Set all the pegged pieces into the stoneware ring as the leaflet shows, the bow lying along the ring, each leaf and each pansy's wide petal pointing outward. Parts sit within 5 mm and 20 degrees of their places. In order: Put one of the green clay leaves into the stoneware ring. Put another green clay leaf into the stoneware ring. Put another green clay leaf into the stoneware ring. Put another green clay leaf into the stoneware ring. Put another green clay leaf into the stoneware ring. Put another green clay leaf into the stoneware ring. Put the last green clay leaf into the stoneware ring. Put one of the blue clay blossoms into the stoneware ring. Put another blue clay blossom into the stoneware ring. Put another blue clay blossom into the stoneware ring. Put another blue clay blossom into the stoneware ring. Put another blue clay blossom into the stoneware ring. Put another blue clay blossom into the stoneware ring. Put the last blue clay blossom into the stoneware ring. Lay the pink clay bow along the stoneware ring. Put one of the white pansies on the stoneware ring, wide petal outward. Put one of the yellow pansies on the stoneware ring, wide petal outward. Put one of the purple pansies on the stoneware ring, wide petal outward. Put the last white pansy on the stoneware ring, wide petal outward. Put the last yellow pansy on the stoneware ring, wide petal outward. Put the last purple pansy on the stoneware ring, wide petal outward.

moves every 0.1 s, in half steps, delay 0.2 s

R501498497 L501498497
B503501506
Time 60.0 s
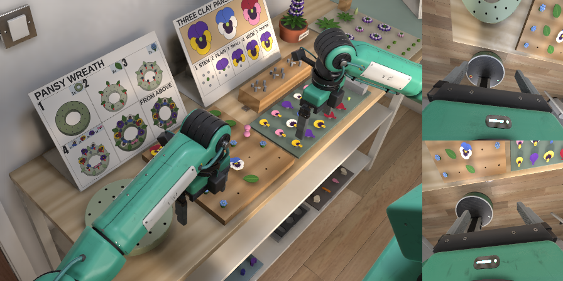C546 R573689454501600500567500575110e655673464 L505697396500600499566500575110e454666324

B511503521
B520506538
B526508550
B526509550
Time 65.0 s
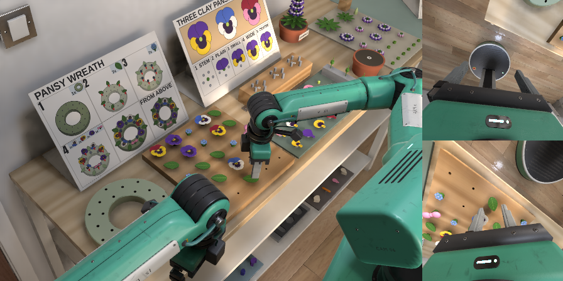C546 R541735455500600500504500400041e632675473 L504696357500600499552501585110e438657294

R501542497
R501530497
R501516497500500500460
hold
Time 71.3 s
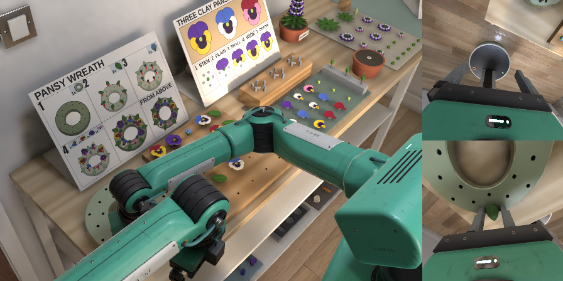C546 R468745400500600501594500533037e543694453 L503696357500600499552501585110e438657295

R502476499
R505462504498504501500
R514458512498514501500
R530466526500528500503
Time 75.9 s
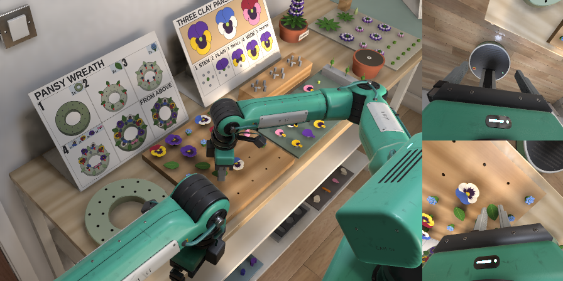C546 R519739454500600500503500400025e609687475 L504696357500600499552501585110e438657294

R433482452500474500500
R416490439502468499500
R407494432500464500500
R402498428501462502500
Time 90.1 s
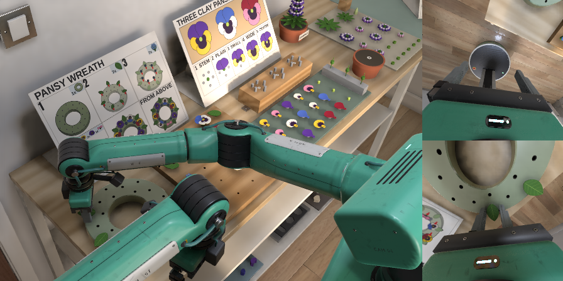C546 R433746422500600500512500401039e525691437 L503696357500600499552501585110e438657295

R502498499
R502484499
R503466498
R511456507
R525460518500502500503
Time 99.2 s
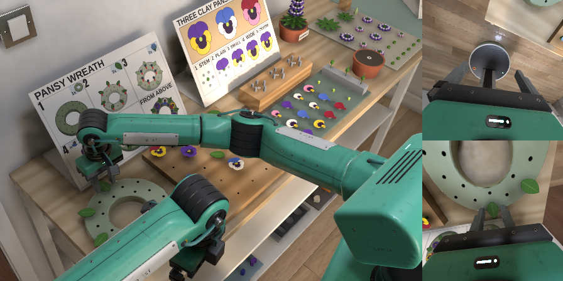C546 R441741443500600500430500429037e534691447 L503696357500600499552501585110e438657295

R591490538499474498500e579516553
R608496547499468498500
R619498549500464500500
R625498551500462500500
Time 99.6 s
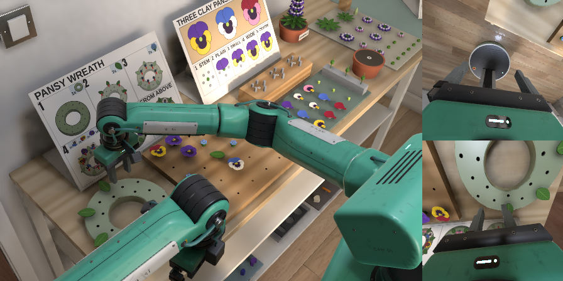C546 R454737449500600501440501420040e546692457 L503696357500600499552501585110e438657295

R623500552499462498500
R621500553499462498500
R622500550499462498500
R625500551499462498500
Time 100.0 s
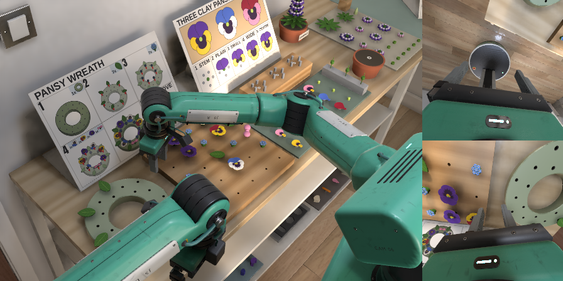C546 R479737460500600501463501407040e571692469 L504696357500600499552501585110e438657294

R616504549499466498500
R603508543500470500500
R584508533500474500500
R558506523499482498500
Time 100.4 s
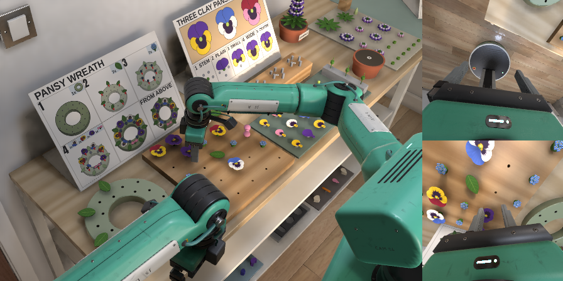C546 R504737471500600500489500401040e597688475 L504696357500600499552501585110e438657294

R533504512499490498500
R514502503500496500500
R504498500
hold
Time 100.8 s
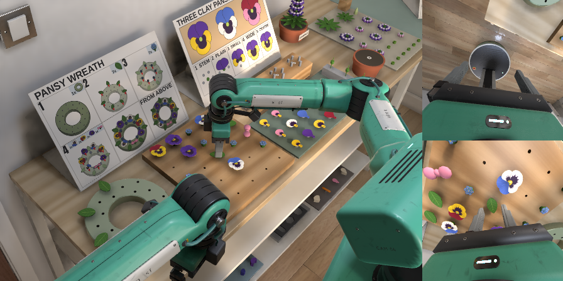C546 R517739476500600500503500400040e610685475 L504696357500600499552501585110e438657294

hold
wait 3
R498498497
hold
hold
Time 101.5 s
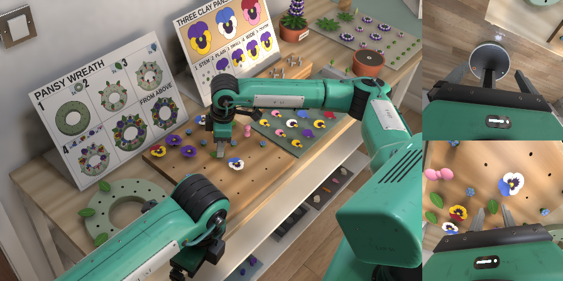C546 R518739477500600500504500400040e611685475 L504696357500600499552501585110e438657294

hold
R502506496
R502518496
R502526496
R501526497
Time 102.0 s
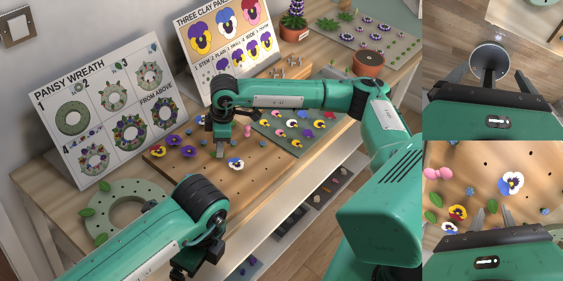C546 R518740477500600500504500400040e611685475 L504696357500600499552501585110e438657294

R501518497
R501512497500500500460
hold
hold
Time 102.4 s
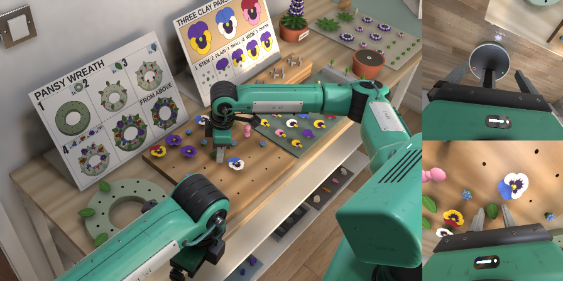C546 R518745476500600500504500400040e611687475 L504696357500600499552501585110e438657294

hold
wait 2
R501486497
R501474497
R501458497
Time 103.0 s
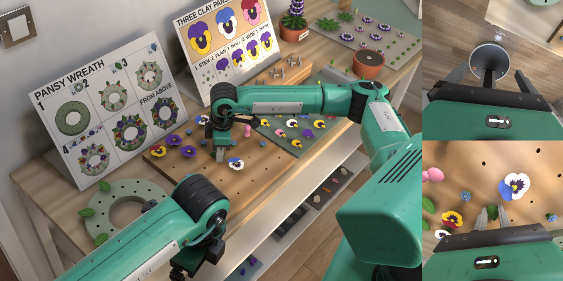C546 R518746476500600500504500400025e611687475 L504696357500600499552501585110e438657294

R500450496500502500500
R489450493500512500500
R473458486500524500500
R449470475500544500500
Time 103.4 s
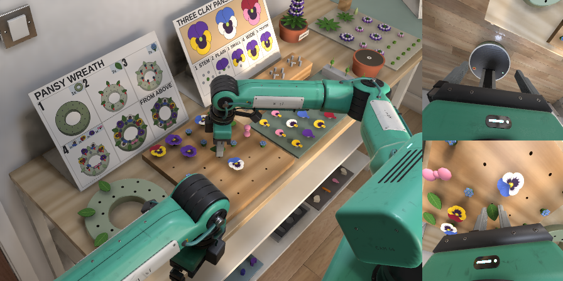C546 R518739476500600500503500400025e611685475 L504696357500600499552501585110e438657294

R430482463500562500500
R412490455500576500500
R401496453500586500500
R396496449500592500500
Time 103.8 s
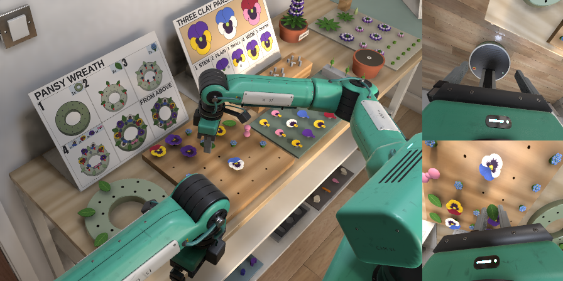C546 R508733472500600500473500404025e600687475 L504696357500600499552501585110e438657294

R395496447502594499500
R398498448500592500500
R399498449500592500500
R410502456501582502500
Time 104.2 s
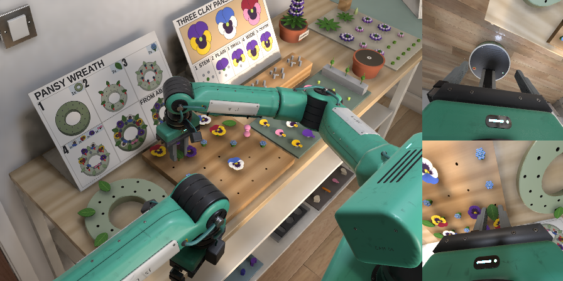C546 R487732462500600500420500440025e577692471 L503696357500600499552501585110e438657295

R425506461501568502500
R448516473501548502500
R468526482500532500500
R485528490500518500500
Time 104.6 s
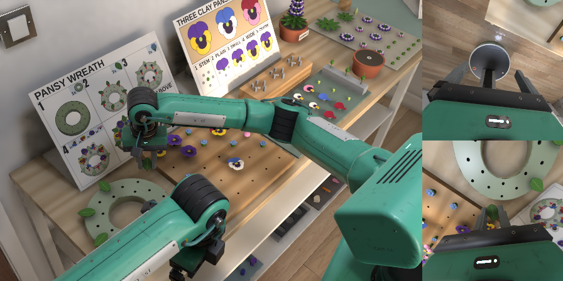C546 R467733453500600500400500495025e558695462 L503696357500600499552501585110e438657295

R492524495
R498512497
hold
hold
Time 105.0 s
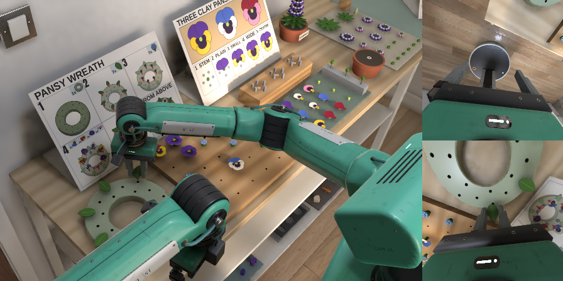C546 R462739450500600500401500511025e553698459 L504696357500600499552501585110e438657295

hold
hold
R502498499
R503498501
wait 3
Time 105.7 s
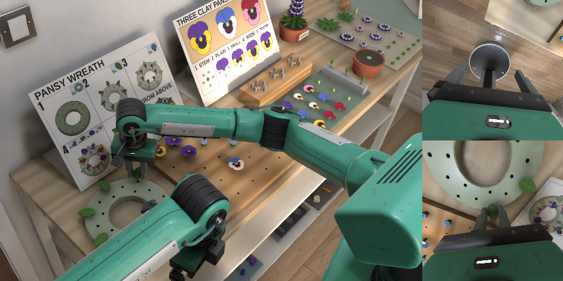C546 R462739450500600500401500511025e553698459 L503696357500600499552501585110e438657295

R501500497
R501502497
R501504497
R501506497
R501510497
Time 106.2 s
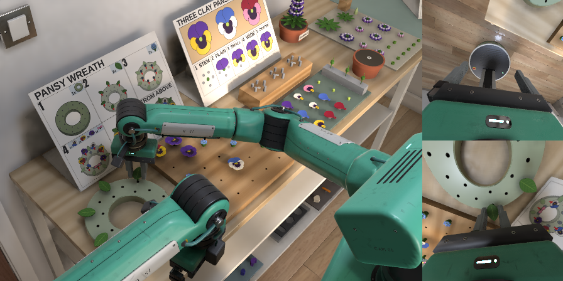C546 R462740450500600500401500511025e554698459 L503696357500600499552501585110e438657295

R502510499
R501510497
R501510497
R501510497
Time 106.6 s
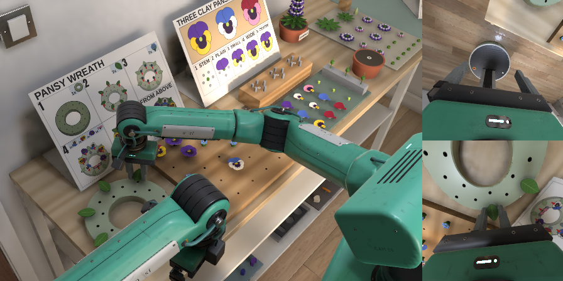C546 R462742450500600500401500511025e554699458 L504696357500600499552501585110e438657295

R501510497
R501510497
hold
hold
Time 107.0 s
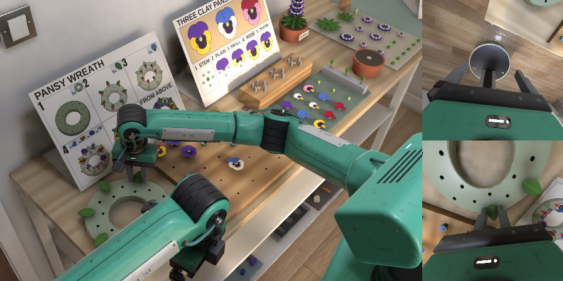C546 R462745451500600500401500511025e554700458 L504696357500600499552501585110e438657295

R501500497500502500514
R501500497500502500512
hold
hold
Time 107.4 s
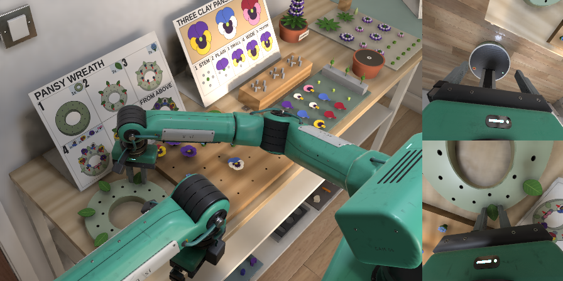C546 R462745450500600500401500511029e554700458 L504696357500600499552501585110e438657295

hold
R502484499
R502466499
R510456508500504500500
R520460521500512500503
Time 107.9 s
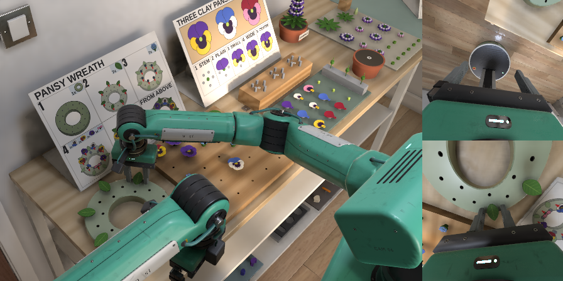C546 R462744450500600500401500512037e554700458 L503696357500600499552501585110e438657295

R534472540500524500500
R547484558500534500500
R560494576500544500500
R569498587500552500500
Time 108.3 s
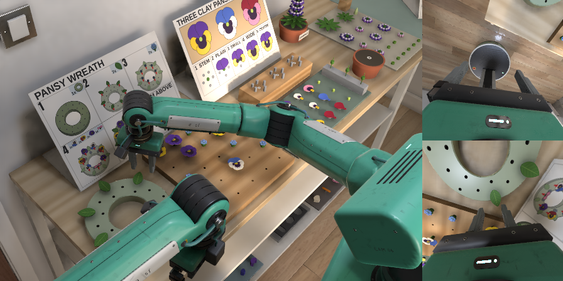C546 R467737457500600500403500524040e557697461 L503696357500600499552501585110e438657295

R572498592500554500500
R573498593500556500500
R573496593500556500500
R574498591500554500500
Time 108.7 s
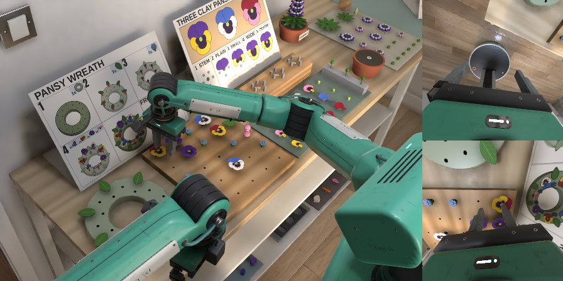C546 R481737475500600500418500558040e570697467 L504696357500600499552501585110e438657295

R576498594500556500500
R574498595500556500500
R572500592500554500500
R571500590500554500500
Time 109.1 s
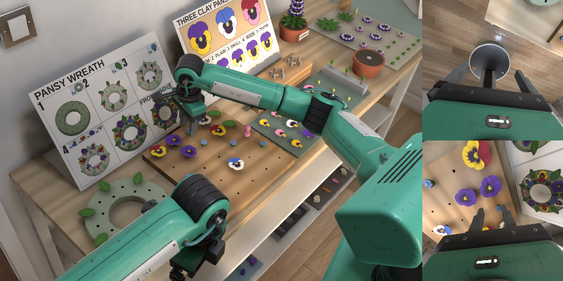C546 R497737496500600500448500586040e584696471 L504696357500600499552501585110e438657294

R566502582500548500500
R557506571502542499500
R542508549502532499500
R527506533502522499500
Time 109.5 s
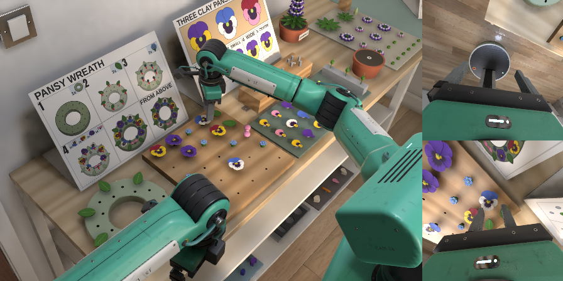C546 R511737514500600500483500599040e593693473 L504696357500600499552501585110e438657294

R515502517500510500500
hold
hold
R501496497502500499500
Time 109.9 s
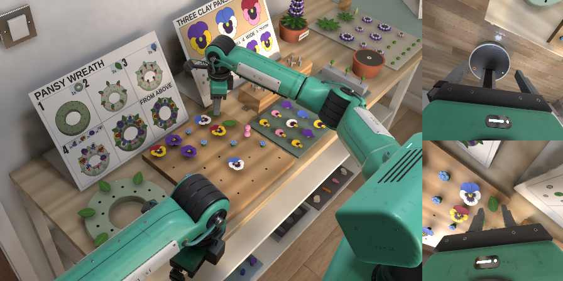C546 R516739521500600500496500600040e595693473 L504696357500600499552501585110e438657294

hold
hold
R499506498
R497516499
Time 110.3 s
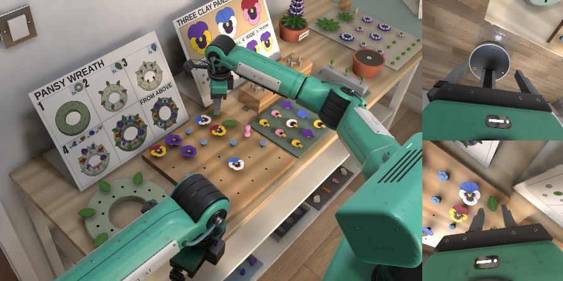C546 R516739521500600500496500600040e596693473 L504696357500600499552501585110e438657294

R497524499500502500500
R499526498
R501520497
R501514497500500500460
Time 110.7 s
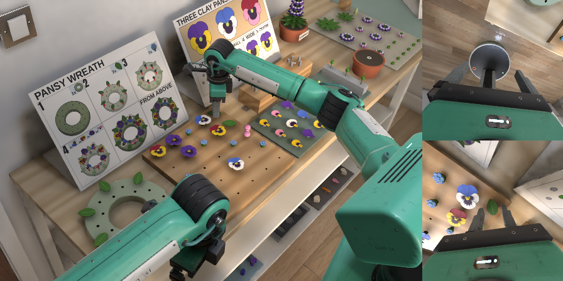C546 R515743521500600500497500600040e595694473 L504696357500600499552501585110e438657294

R501506497
hold
hold
hold
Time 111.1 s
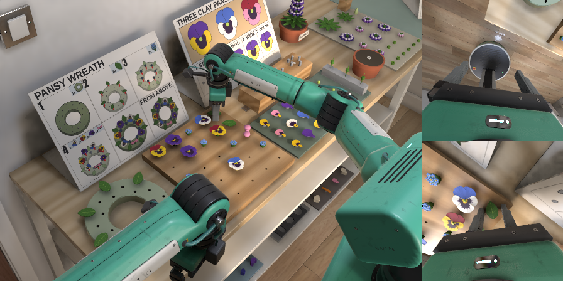C546 R515746521500600500497500600040e594695472 L504696357500600499552501585110e438657294

hold
hold
hold
hold
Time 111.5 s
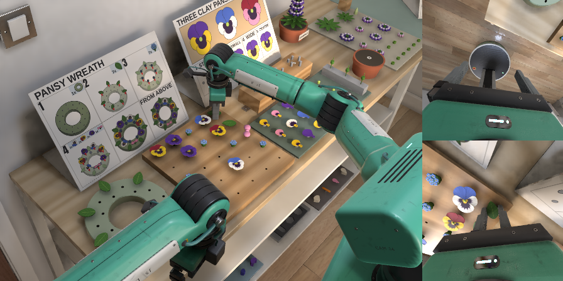C546 R515746521500600500497500600025e594695472 L504696357500600499552501585110e438657294

hold
hold
hold
R500496496
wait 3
R501486497
R501472497
R501458497
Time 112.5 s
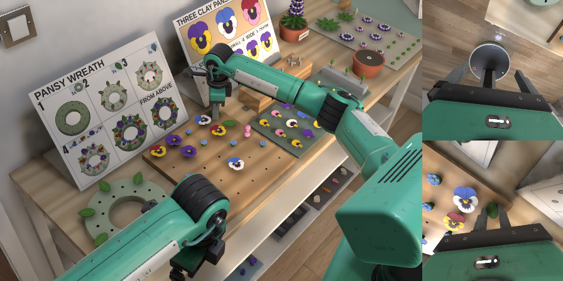C546 R515746521500600500497500600025e594695472 L504696357500600499552501585110e438657294

R502452496500498500500
R497452488500486500500
R492458475500470500500
R485470456500448500500
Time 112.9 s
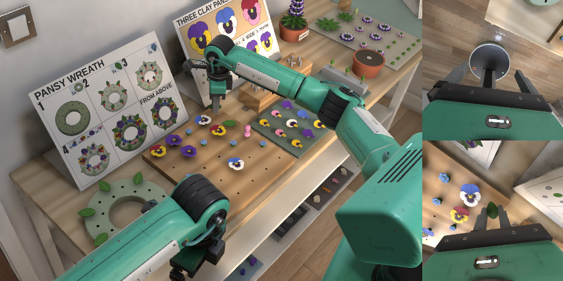C546 R515738521500600500496500600025e595693473 L504696357500600499552501585110e438657294

R477480439500426500500
R470488424500406500500
R465494416500396500500
R464498410500390500500
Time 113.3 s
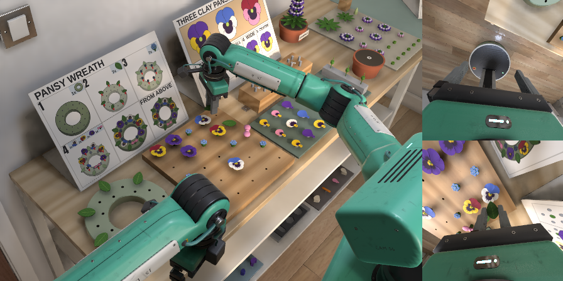C546 R511732511500600500454500589025e595691474 L504696357500600499552501585110e438657294

R464498410500390500500
R465496411500390500500
R465498411500390500500
R465498411500390500500
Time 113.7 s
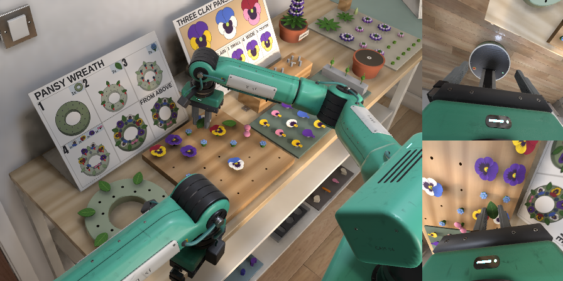C546 R504732493500600500404500529025e594691474 L504696357500600499552501585110e438657294

R465496411500388500500
R465496411500390500500
R464498410498390501500
R465498411498390501500
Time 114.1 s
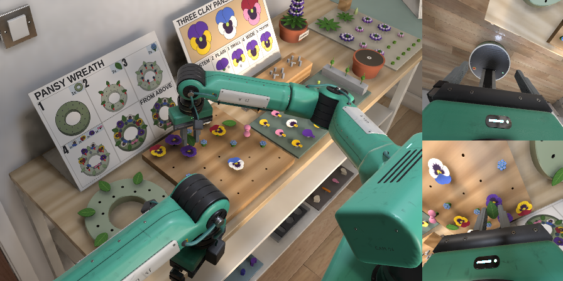C546 R496732475501600501413501450025e588692473 L504696357500600499552501585110e438657294

R465498411500388500500
R465498411501388502500
R466498413501392502500
R468500421500404500500
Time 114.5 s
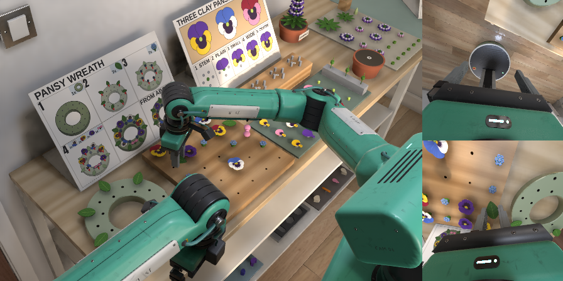C546 R488732456500600500476500403025e580692471 L504696357500600499552501585110e438657295

R474506434500420500500
R483516452500440500500
R490526469500460500500
R495528484500480500500
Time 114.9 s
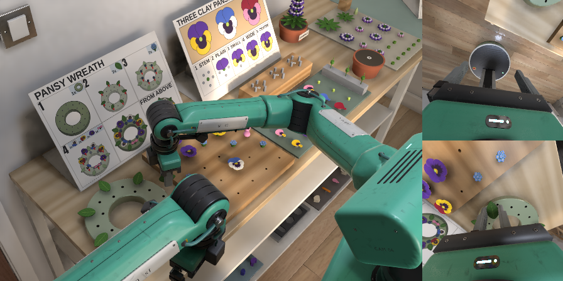C546 R482734441500600500541500409025e570692469 L503696357500600499552501585110e438657295

R498524492
R501512497498498501500
hold
R502498499
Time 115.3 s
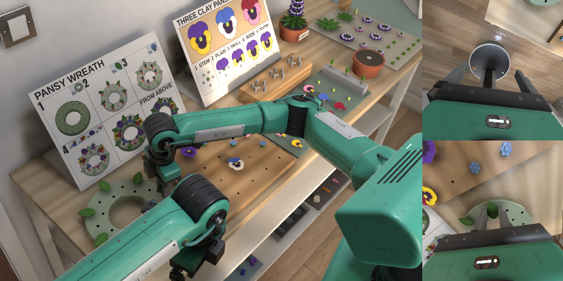C546 R481739438500600500553500415025e568694467 L504696357500600499552501585110e438657295

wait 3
R502498499
R504502502
R504504502
R503508501
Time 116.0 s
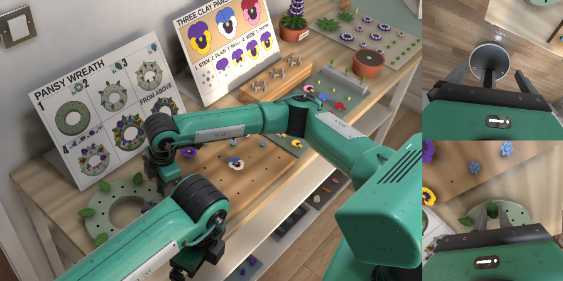C546 R481740438500600500553500415025e568694467 L504696357500600499552501585110e438657295

R502510499
R502510499
R502510499
R501510497
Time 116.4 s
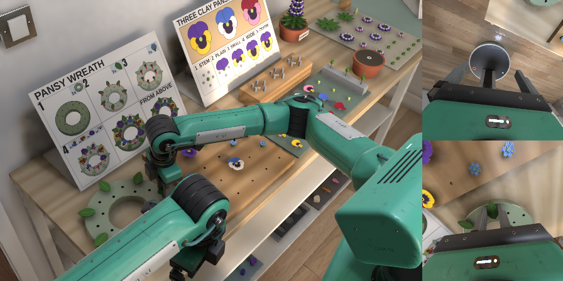C546 R481742439500600500553500415025e569695467 L504696357500600499552501585110e438657295

R501510497
R501508497
R502508499
R502506499
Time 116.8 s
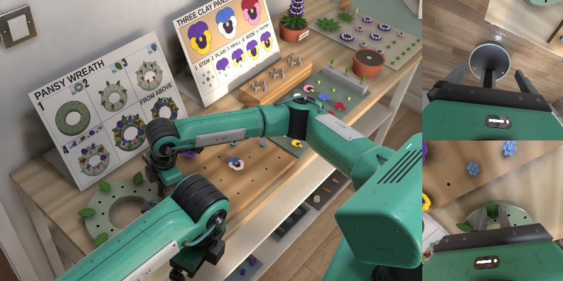C546 R481744439500600500553500415025e569696467 L504696357500600499552501585110e438657295

hold
hold
R501500497502500499514
R501500497502500499512
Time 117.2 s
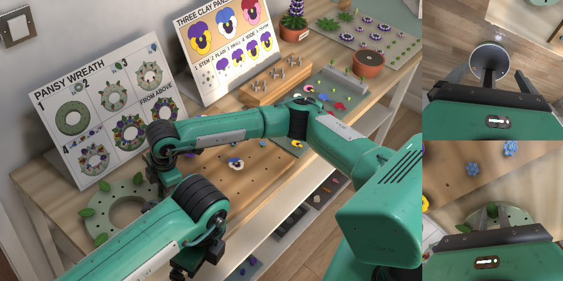C546 R481745439500600500553500415025e570696467 L504696357500600499552501585110e438657295

hold
hold
R502492499
R502474499
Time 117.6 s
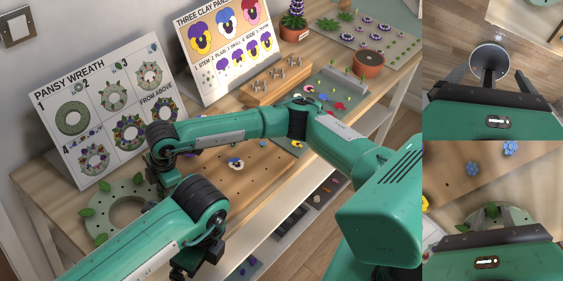C546 R481745439500600500553500415037e569696467 L504696357500600499552501585110e438657295

R505460504
R512458516500504500500
R524468535500508500503
R540480558500514500500
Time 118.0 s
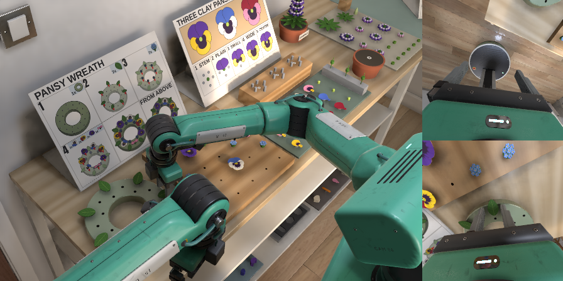C546 R482740440500600500553500415037e569694468 L503696357500600499552501585110e438657295

R553488580500518500500
R565494599500520500500
R570498607500522500500
R572498611500524500500
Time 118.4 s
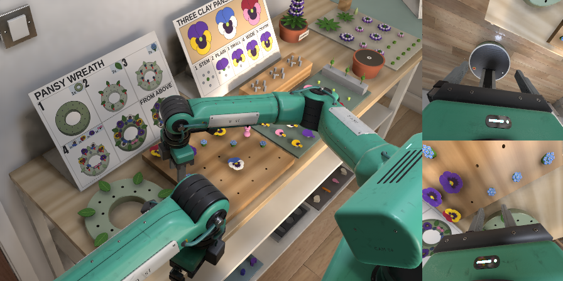C546 R491736454500600500544500410040e579691471 L504696357500600499552501585110e438657295

R572498611500524500500
R571498609500524500500
R574498610500524500500
R574500610501524502500
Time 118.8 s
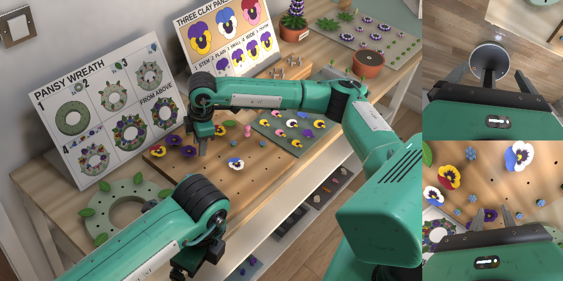C546 R506736477500600500527500404040e596687475 L504696357500600499552501585110e438657294

R568502604503522501500
R561504592502520499500
R548506571502516499500
R535506549500512500500
